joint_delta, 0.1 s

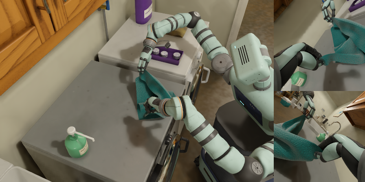R joints 75 115 -34 109 148 -49 -10, 568 -312 125, 28 23 -93, 71 60 37, 0, tips 13 37 102, 16 49 105, 4 48 104. L joints 117 42 -53 82 111 -73 23, 630 -71 120, 13 -23 -97, -40 88 -26, 0, tips 14 -40 102, 17 -51 105, 4 -44 103. Torso joints 55. Camera 893 501 892, -23 -65 -72, -93 36 -3

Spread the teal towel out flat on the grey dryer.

R505499523468474471554500t502514494i500487495m500497498 L507557501564445527600501t502488494i499514494m500501499
